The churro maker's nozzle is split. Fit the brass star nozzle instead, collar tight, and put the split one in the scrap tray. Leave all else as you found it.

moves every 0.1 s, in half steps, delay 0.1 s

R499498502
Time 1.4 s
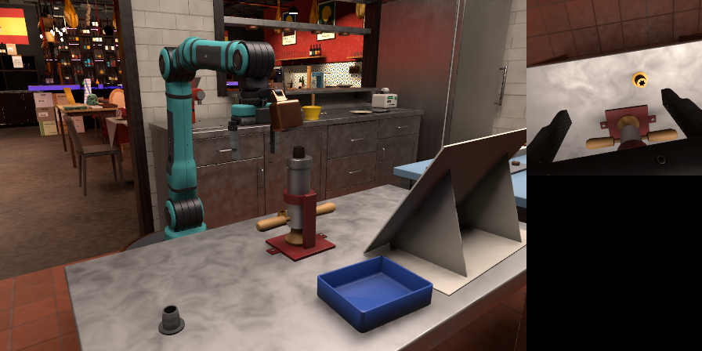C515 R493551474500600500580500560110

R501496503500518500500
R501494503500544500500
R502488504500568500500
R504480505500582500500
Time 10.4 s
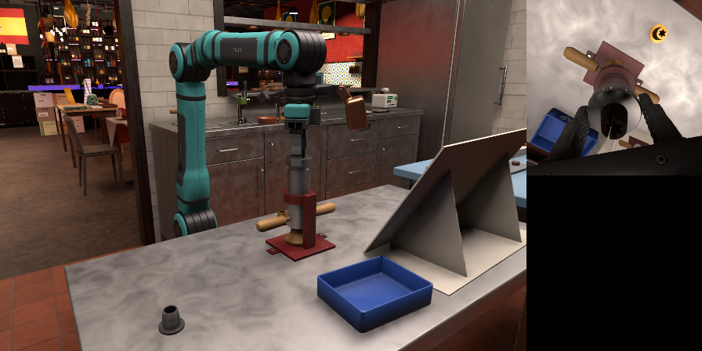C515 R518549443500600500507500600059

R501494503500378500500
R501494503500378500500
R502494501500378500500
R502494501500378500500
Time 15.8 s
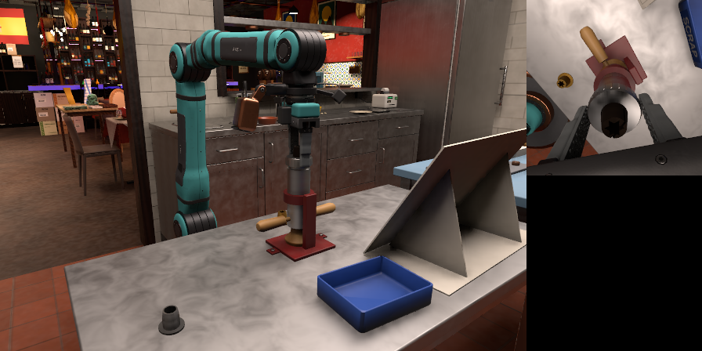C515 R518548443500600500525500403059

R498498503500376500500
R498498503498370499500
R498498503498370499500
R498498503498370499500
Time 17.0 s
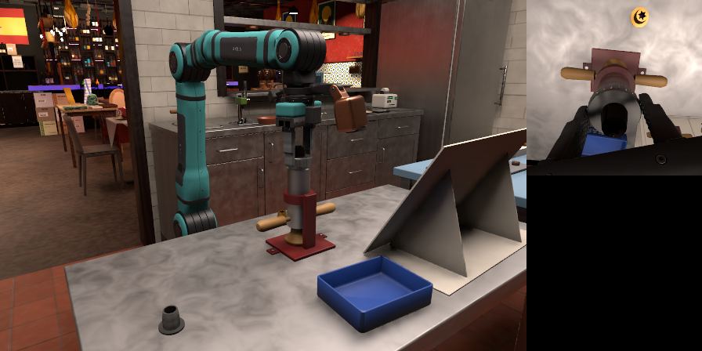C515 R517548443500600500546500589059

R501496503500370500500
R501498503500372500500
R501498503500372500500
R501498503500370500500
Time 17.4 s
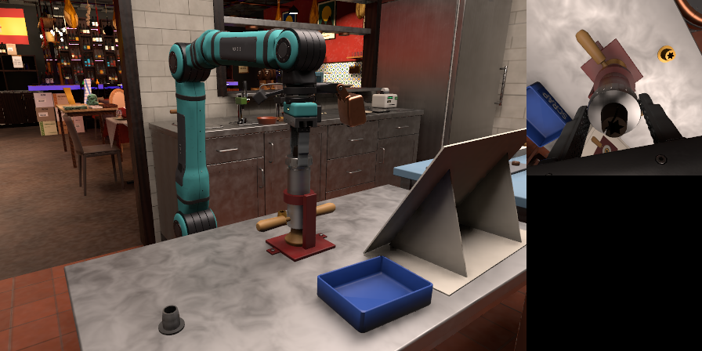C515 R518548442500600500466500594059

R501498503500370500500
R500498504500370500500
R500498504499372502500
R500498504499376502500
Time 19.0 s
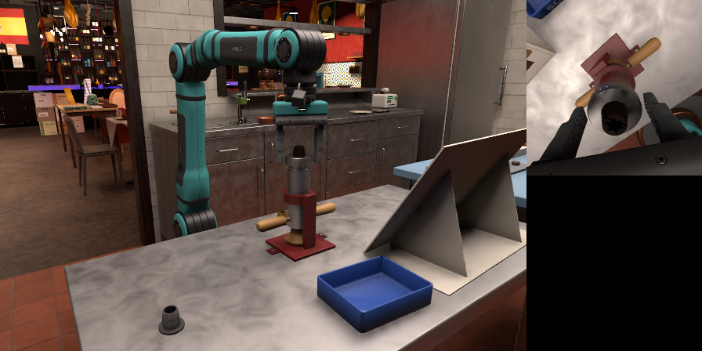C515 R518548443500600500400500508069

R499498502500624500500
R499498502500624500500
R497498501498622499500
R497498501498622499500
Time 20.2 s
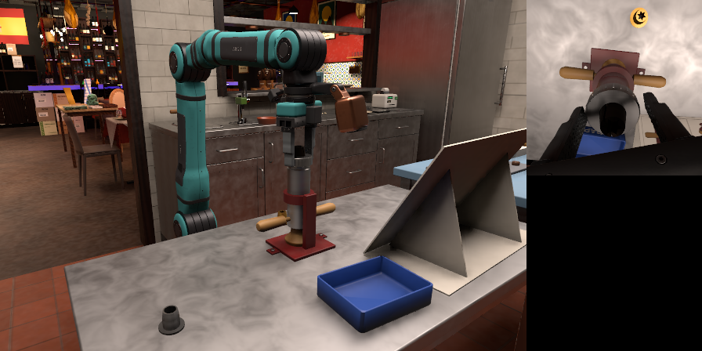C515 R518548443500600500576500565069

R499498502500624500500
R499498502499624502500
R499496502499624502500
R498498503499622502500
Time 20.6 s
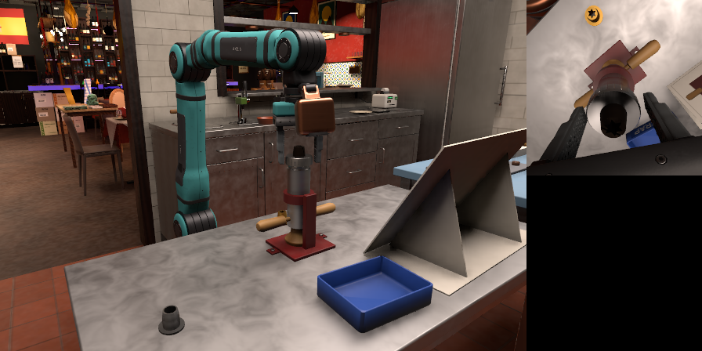C515 R518548443500600500600500501069

R498498503500622500500
R499498502500622500500
R500498500500622500500
R500498500500616500500
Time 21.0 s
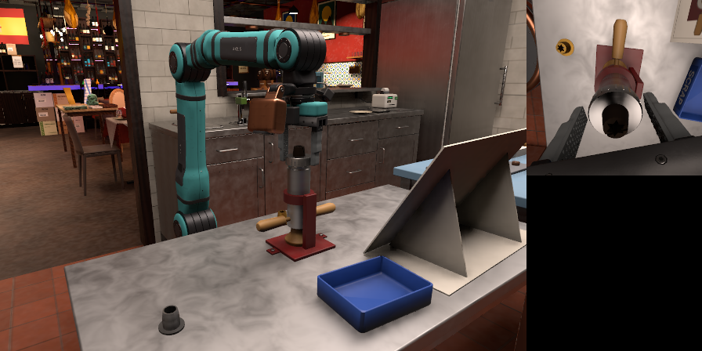C515 R518548443500600500565500424069

R501498503500580500500
hold
hold
R499498502500500500460
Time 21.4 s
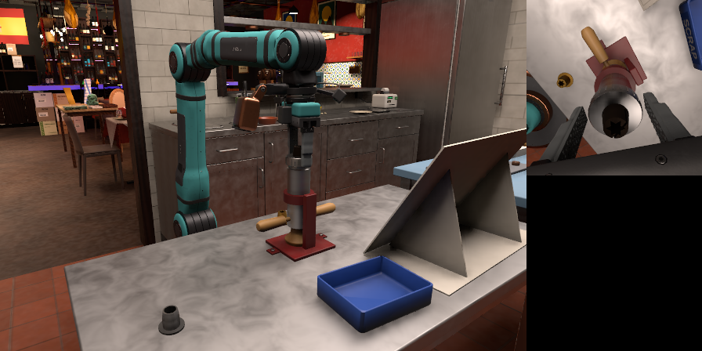C515 R518548443500600500525500403069

R499498502500500500460
R498498503500500500460
R498498503500500500490
R498498503500500500490
R498498503500500500490
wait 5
R498498503500454500500
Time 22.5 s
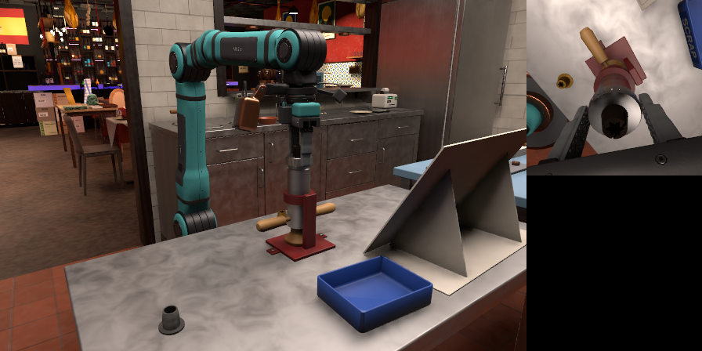C515 R518548443500600500525500403059

R498496503500408500500
R498496503500376500500
R498498503500370500500
R499498502499370502500
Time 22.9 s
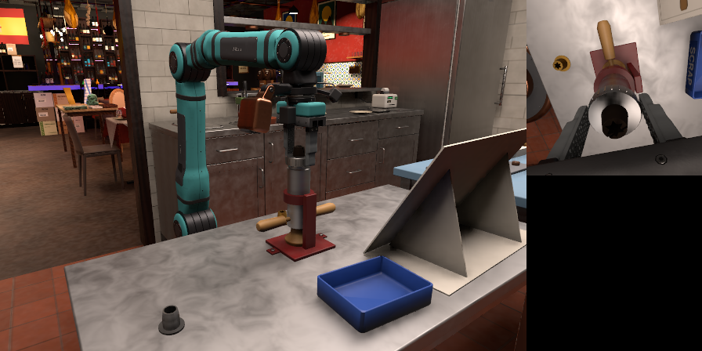C515 R518548443500600500572500431059

R497496501499370502500
R500496500500370500500
R500496500500370500500
R500496500500370500500
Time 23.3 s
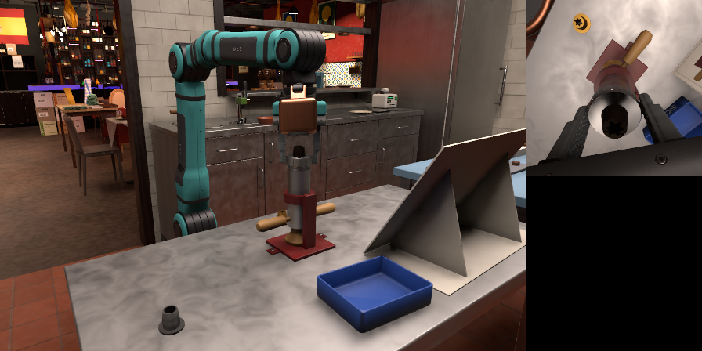C515 R518548443500600500600500506059

R502496501500372500500
R502496501500372500500
R503496499500370500500
R504496500498370499500
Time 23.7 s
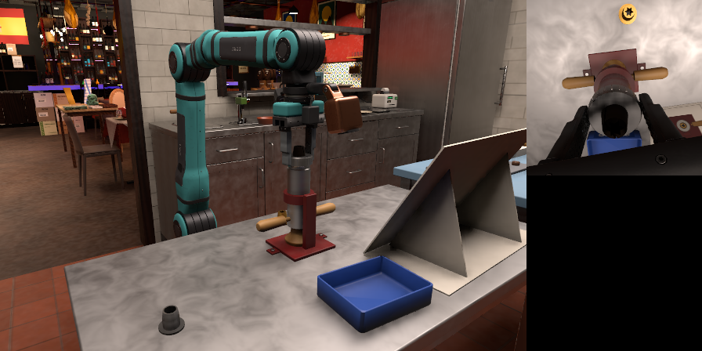C515 R517548443500600500563500577059

R504498500498370499500
R504498500498370499500
R506498501498370499500
R505498503500372500500
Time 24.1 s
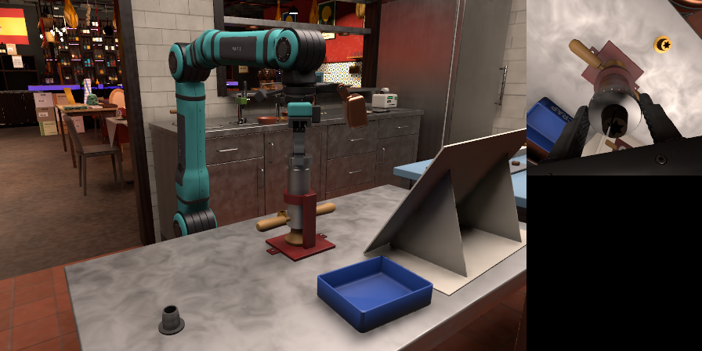C515 R517548442499600500486500599059

R507498504500372500500
R507498504501370498500
R504498505501370498500
R504498505501370498500
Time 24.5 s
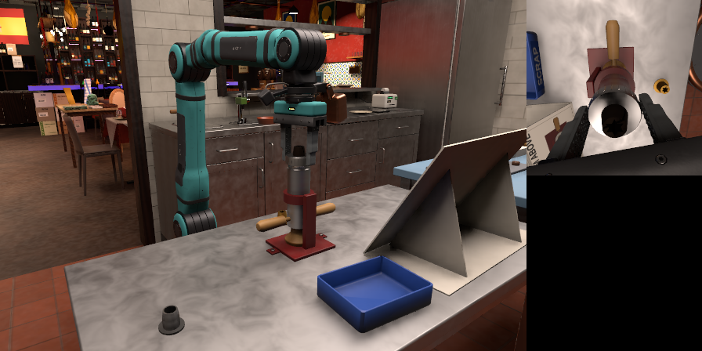C515 R517548442499600499418500557059

R501498505503376499500
R501498505503396499500
R500498507502426501500
R500498507500458500500
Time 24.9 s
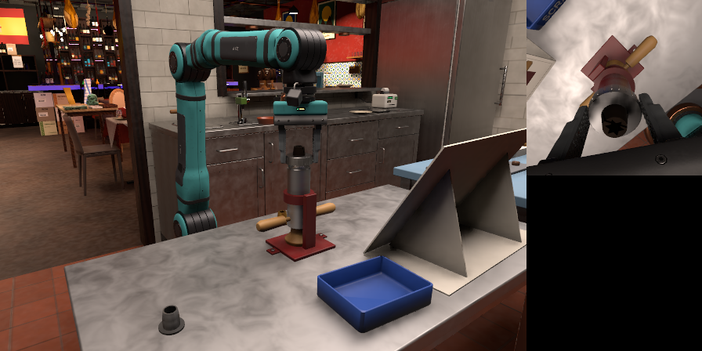C515 R518548442500600499400500493059

R500498507500482500514
R499498506500496500510
hold
hold
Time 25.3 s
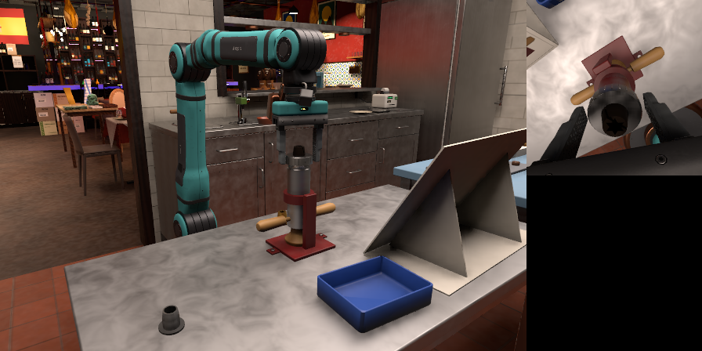C515 R518548443500600499403500475069

R500498500502508501500
R499498502500544500500
R499498502500586500500
R499496502500614500500
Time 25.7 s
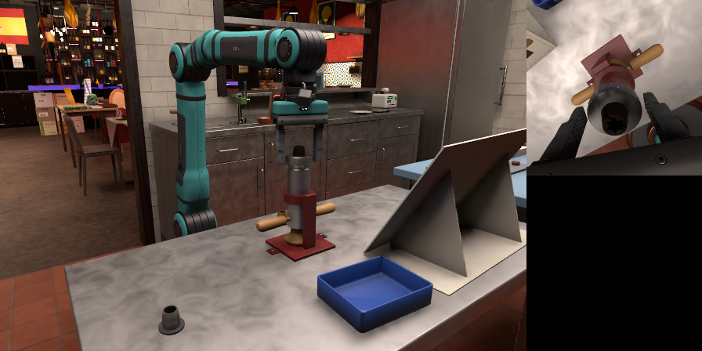C515 R518548443500600500400500490069

R501496503501622498500
R501498503499622497500
R499498502498624499500
R499496502500624500500
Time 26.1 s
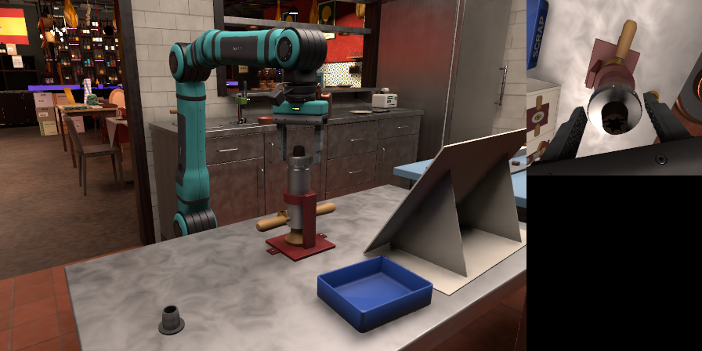C515 R518548443500600500422500562069

R502496501500624500500
R501498503500622500500
R499498502498622499500
R497498501498622499500
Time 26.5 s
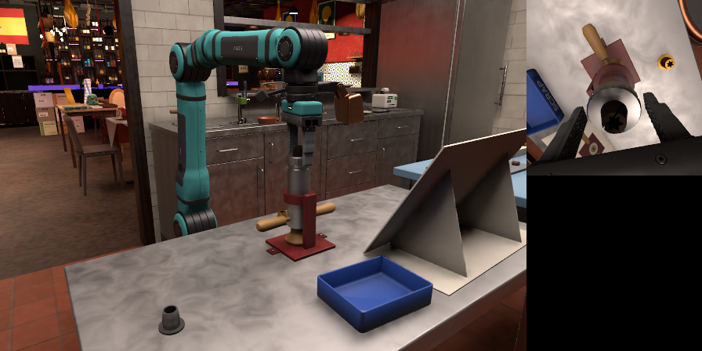C515 R518547443499600500489500599069

R497498501498624499500
R499498502498624499500
R498498503500622500500
R498498503500622500500
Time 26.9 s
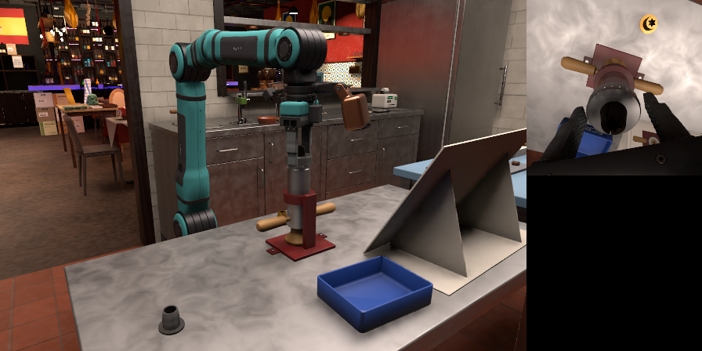C515 R518548443500600500555500584069

R499498502500622500500
R500498500498624499500
R499496502497624501500
R499496502499622502500
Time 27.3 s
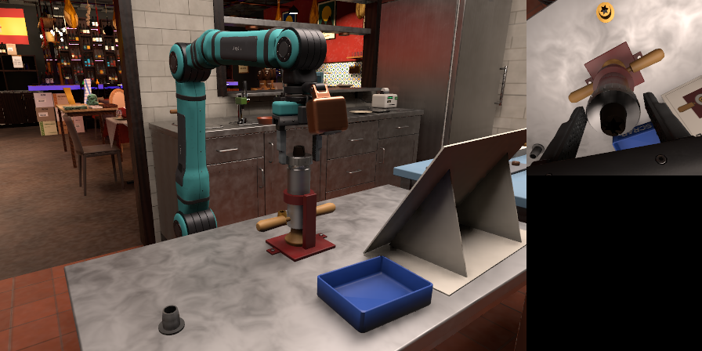C515 R518548443500600500599500511069

R501496503500622500500
R501498503500622500500
R499498502500624500500
R499498502500624500500
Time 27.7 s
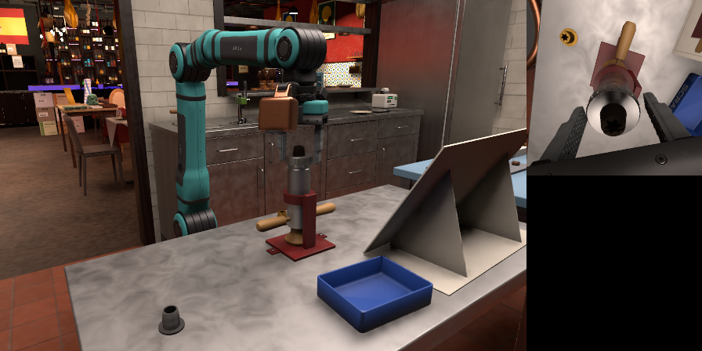C515 R518547443500600500578500438069

R499500502500616500500
R499500502500578500500
R499498502500538500500
hold
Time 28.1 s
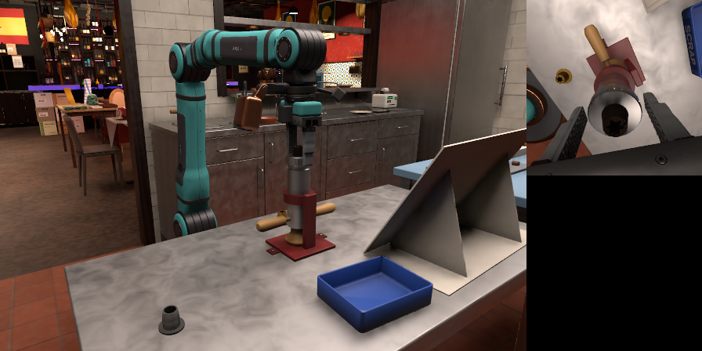C515 R518548443500600500526500404069

R499498502500500500460
R499498502500498500460
R499498502500498500460
R499498502500500500490
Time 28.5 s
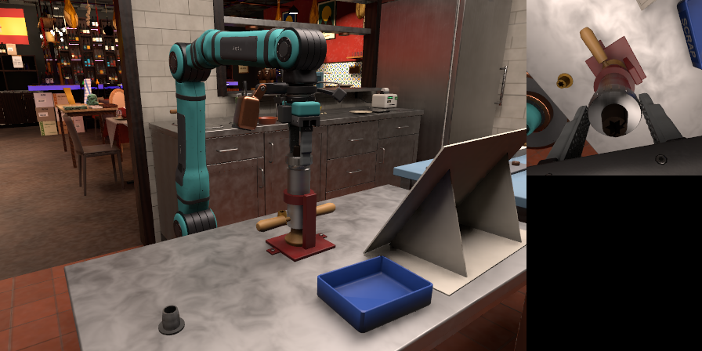C515 R518548443500600500525500403060

R499498502500500500490
R499498502500500500490
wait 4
R499496502500454500500
R498496503500408500500
R498494503500376500500
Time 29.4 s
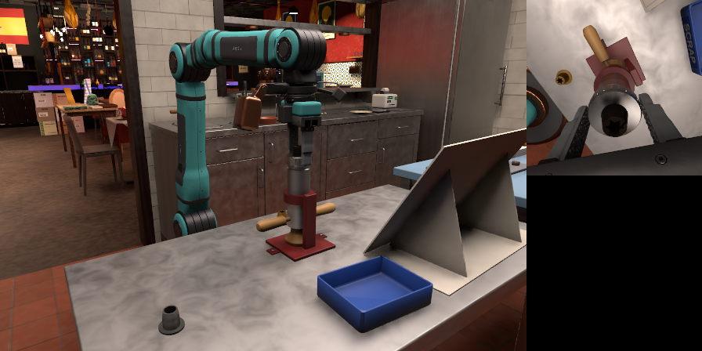C515 R518548443500600500548500412059

R498492503500372500500
R497492501499370502500
R497490501499370502500
R498488499499370502500
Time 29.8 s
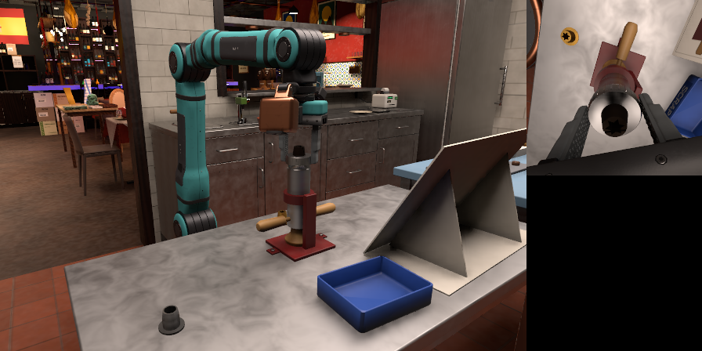C515 R518548443500600500597500476059

R500488500499372502500
R500488500500372500500
R500490500500370500500
R502490501500370500500
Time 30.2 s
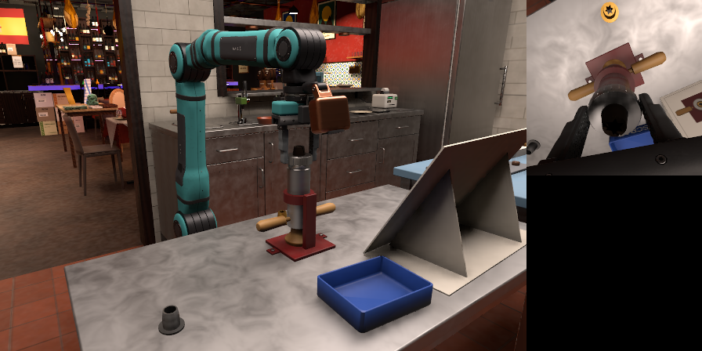C515 R517547443500600500584500555059

R502490501498370499500
R502490501500370500500
R502490501500370500500
R502490501500372500500
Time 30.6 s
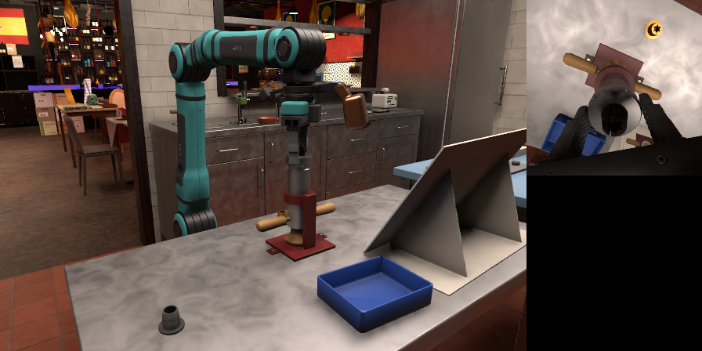C515 R517547443499600500516500599059

R503490502501372498500
R502490504501370498500
R502490504501370498500
R502490504501370498500
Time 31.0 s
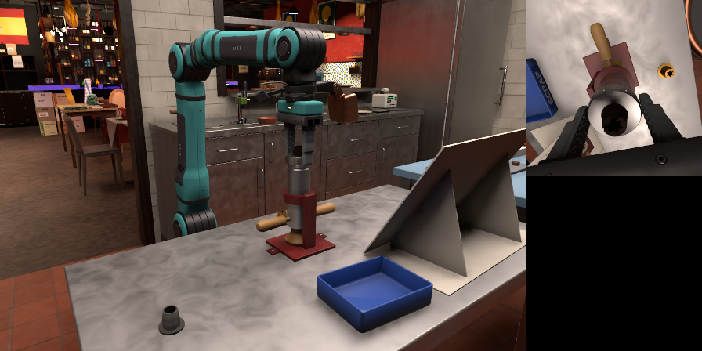C515 R517547442500600499439500579059

R502492504501370498500
R501492505502370501500
R501492505502376501500
R500494504502398501500
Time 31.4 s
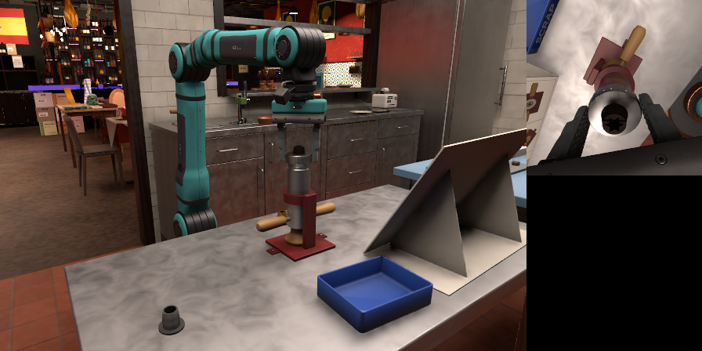C515 R518547442500600500400500509059

R501496503500426500500
R501496503500458500500
hold
hold
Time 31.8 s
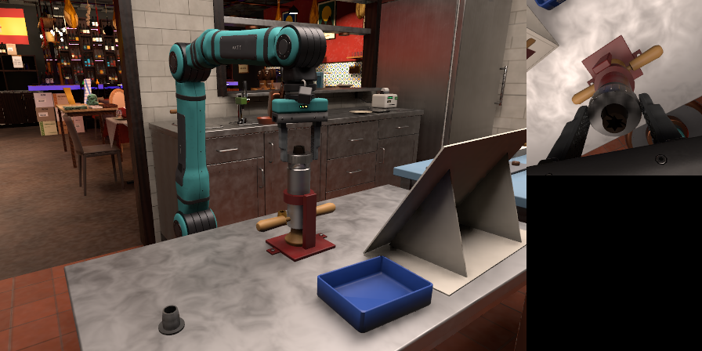C515 R518546443500600500403500475059

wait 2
R500480504
R500460504
R500436504
R494426503500502500500
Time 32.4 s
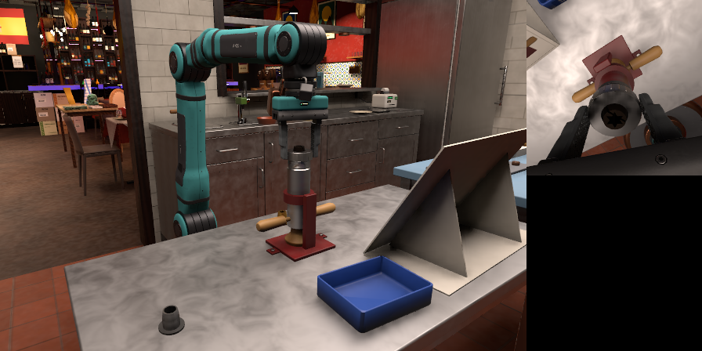C515 R518542443500600500403500475059

R467436504500504500500
R436460506500506500500
R403494508500508500500
R386526509500512500500
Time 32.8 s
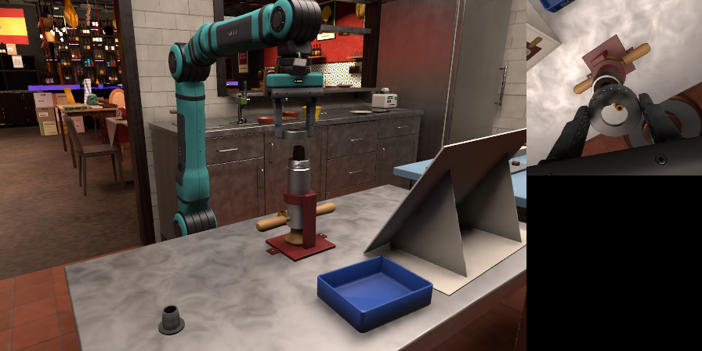C515 R513533443500600500403500477059

R383554510500514500500
R390570514499514502500
R399582515499516502500
R407590513499516502500
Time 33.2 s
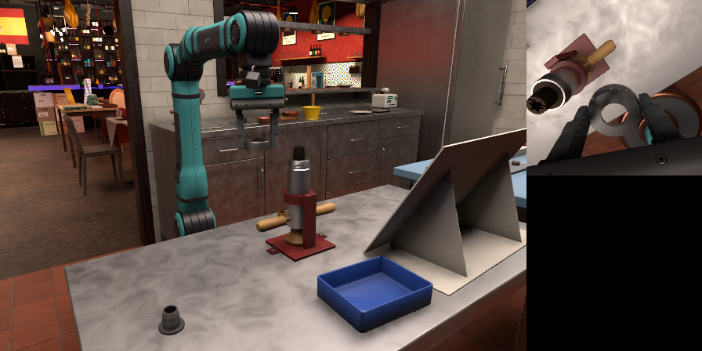C515 R491543445501600500401501485059

R417598511499516502500
R426606512501514503500
R439614513502514501500
R448622509500514500500
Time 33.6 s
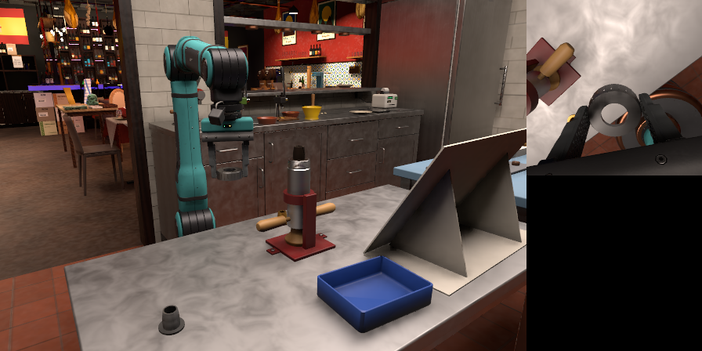C515 R476562447500600500400500495059

R459626503500514500500
R467626501499514502500
R480612502500510500500
R491590504500508500500
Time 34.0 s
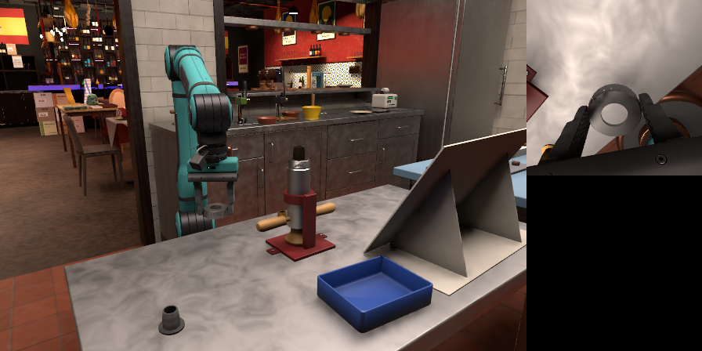C515 R469585447500600500400500504059

R498560503
R499536502
R499516502
R499504502500500500521
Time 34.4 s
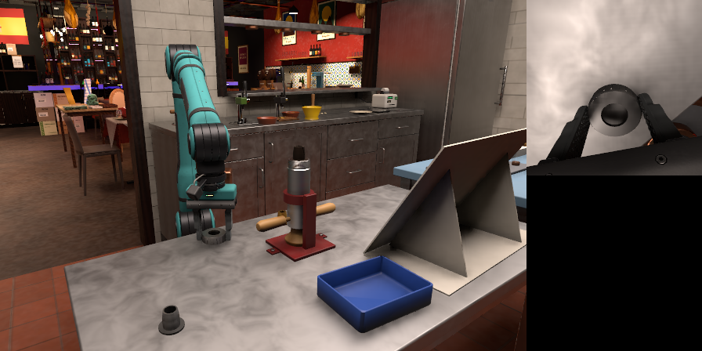C515 R468597448500600500400500506059

hold
hold
hold
hold
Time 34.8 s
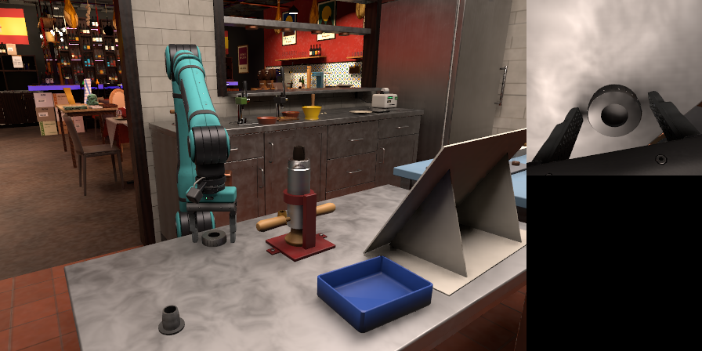C515 R468597448500600500400500506080

hold
R500474500
R502446501500498500500
R508412498500496500500
R518392497500492500472
R532380493498490499500
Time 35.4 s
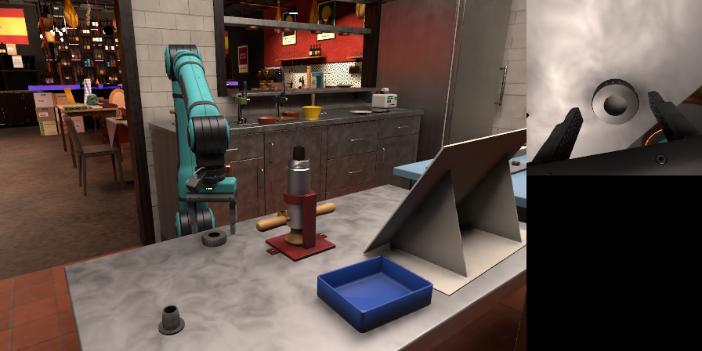C515 R469587447500600500400500505079

R542378495498488499500
R553378496500486500500
R563378495500486500500
R572382496500486500500
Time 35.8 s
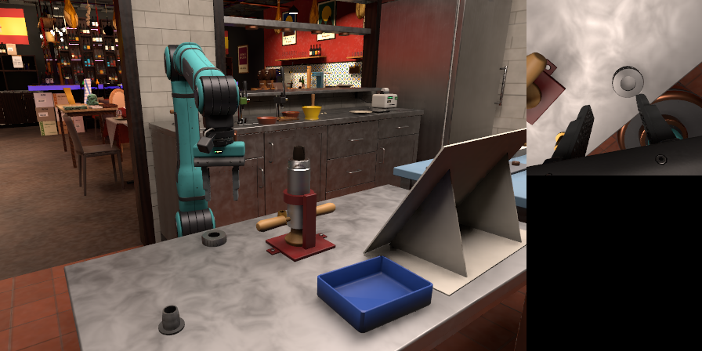C515 R477565446500600500400500497052

R579388495500484500500
R582396495500484500500
R586404495500484500500
R591412495500486500500
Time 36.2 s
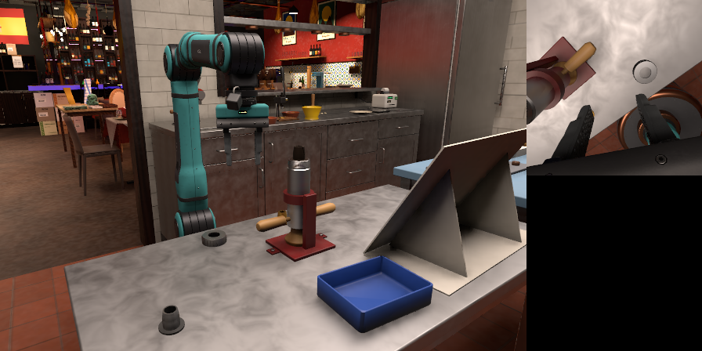C515 R489547445500600500401500489052

R595420496500486500500
R601434494501488498500
R601450494499488497500
R583488493499490497500
